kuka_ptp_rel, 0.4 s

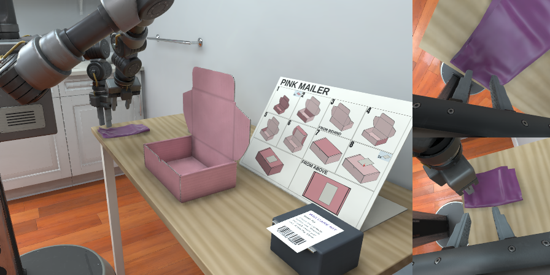R joints 128 25 -124 138 -21 1 -71, 363 -36 135, -1 57 -82, 100 1 0, 40. L joints 113 5 -106 138 -64 5 65, 324 75 45, 0 0 -100, 42 -91 0, 32. Torso joints 604. Base. Camera 69 -1195 425, 46 82 -34, 87 -49 0

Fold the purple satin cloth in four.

R: PTP_REL {A1 -0.07, A2 0.00, A3 -0.03, A4 0.01, A5 0.01, A6 -0.07, A7 -0.06}
L: PTP_REL {A1 -1.15, A2 -0.63, A3 -1.18, A4 -0.07, A5 0.19, A6 -1.69, A7 -17.17}
L: GRIP(33.5)
